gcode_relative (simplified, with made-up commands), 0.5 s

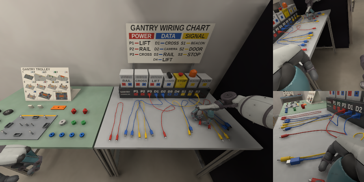R 619 -452 10, -51 33 -80, 55 84 0, 12, tips 24 36 133, 26 81 136, 9 54 93. L 296 413 143, -22 -13 -97, -50 86 0, 11, tips 24 -36 133, 26 -81 135, 8 -54 93. Base. Head 0 37. Camera 203 0 607, 80 0 -60, 0 -100 0

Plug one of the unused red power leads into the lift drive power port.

T1 G91 G1 X3.7 Y5.9 Z-7.9 A0.0 B0.0 C0.0 S12.1
T2 G91 G1 X0.0 Y0.0 Z0.0 A0.0 B0.0 C0.0 S11.4
